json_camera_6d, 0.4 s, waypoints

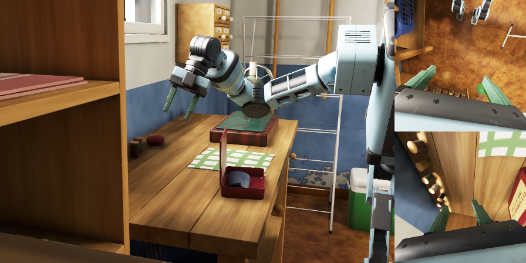R -59 -56 1205, -40 91 -9, 91 40 -7, 54. L 586 -44 863, -1 97 23, 96 8 -28, 110. Camera 405, 1 -97 -23
{"right": {"position": [-0.059, -0.056, 1.205], "rotation": [0.033, 0.112, 0.993, 0.915, 0.397, -0.075], "gripper": 0.054}, "left": {"position": [0.586, -0.044, 0.863], "rotation": [0.287, -0.215, 0.933, 0.958, 0.079, -0.277], "gripper": 0.110}}

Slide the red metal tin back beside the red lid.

{"right": {"position": [0.025, -0.049, 1.158], "rotation": [0.042, 0.169, 0.985, 0.949, 0.300, -0.092], "gripper": 0.045}, "left": {"position": [0.586, -0.044, 0.863], "rotation": [0.287, -0.215, 0.933, 0.958, 0.079, -0.277], "gripper": 0.110}}
